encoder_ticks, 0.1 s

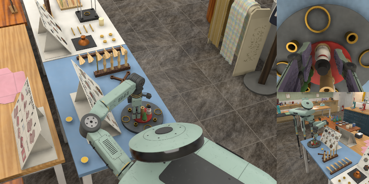R joints 1 108 88 91 72 91 40, 585 -401 59, 0 0 -100, 74 -68 0, 42. Torso joints 616. Base. Camera -175 586 1430, 43 -57 -70, -78 -62 2
2056,3273,3050,3088,2869,3088,2503,42,616,0,0,2048

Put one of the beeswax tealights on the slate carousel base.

2057,3284,3039,3079,2859,3101,2507,42,616,0,0,2048
